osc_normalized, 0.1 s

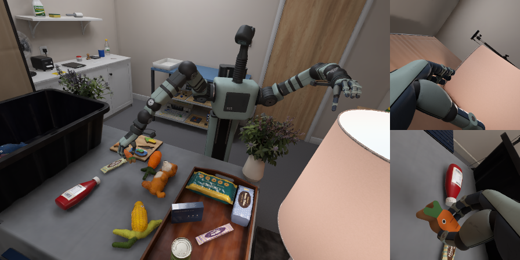R 466 -578 135, 0 -1 -100, 56 -83 1, 25, tips 13 20 104, 20 59 105, 6 57 105, -8 35 48. L 638 198 538, 69 -29 -66, -61 25 -75, 81, tips 13 10 103, 18 -89 104, 3 -89 105, -11 -90 102. Base. Camera 1247 -355 758, -86 9 -51, 5 99 9

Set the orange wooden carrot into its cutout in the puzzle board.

[-0.160, 0.029, 0.003, 0.006, -0.002, 0.140, 0.75, 0.000, 0.000, 0.000, 0.000, 0.000, 0.000, 0.000, 0.000, 0.000, 0.000, 0.000, 0.000, 0.000, 0.000, 0.000, 0.000, 0.000, 0.000, -1.00, 0.000, 0.000, 0.000, 0.000, 0.000, 0.000, 0.000, 0.000, 0.000, 0.000, 0.000, 0.000, 0.000, 0.000, 0.000]
